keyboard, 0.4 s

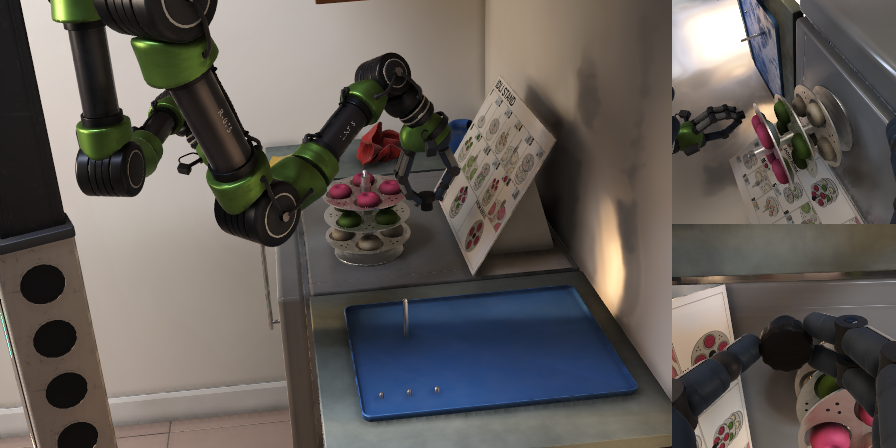R 121 671 1537, 0 100 -1, -99 0 -14, 26, tips 0 -22 145, 12 20 147, -12 21 146. L -240 718 1756, 57 35 -74, 9 87 48, 126, tips 0 75 145, 12 -74 147, -12 -74 147. Base. Camera 1704, -3 42 91, 100 7 0

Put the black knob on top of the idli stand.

R> a45 r25 w59 q3 x14
